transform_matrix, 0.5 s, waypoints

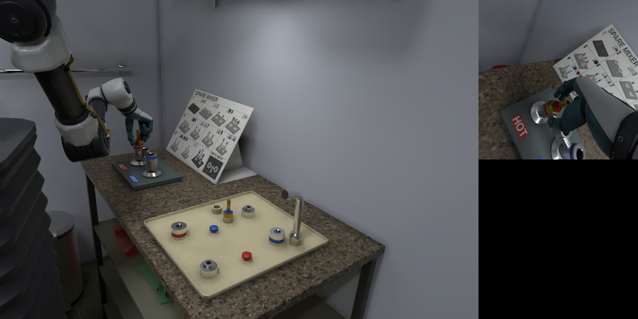R 545 -371 117, -1 0 -100, 76 -65 0, 43, tips 15 17 124, 24 76 125, 6 76 126, -10 41 65, -22 40 58. Base. Camera -697 -352 512, 89 -30 -36, -30 -95 5
matrix: 0.652 0.758 -0.006 0.545 0.758 -0.652 -0.001 -0.371 -0.005 -0.003 -1.000 0.117; gripper: 0.043; thumb: 0.015 0.017 0.124; index: 0.024 0.076 0.125; middle: 0.006 0.076 0.126; ring: -0.010 0.041 0.065; little: -0.022 0.040 0.058
base: 0.000 0.000 0.000

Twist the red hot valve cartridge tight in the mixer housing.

matrix: -0.350 0.937 -0.002 0.544 0.937 0.350 -0.002 -0.371 -0.001 -0.003 -1.000 0.118; gripper: 0.044; thumb: 0.015 0.018 0.124; index: 0.025 0.076 0.125; little: -0.021 0.039 0.059
base: 0.000 0.000 0.001
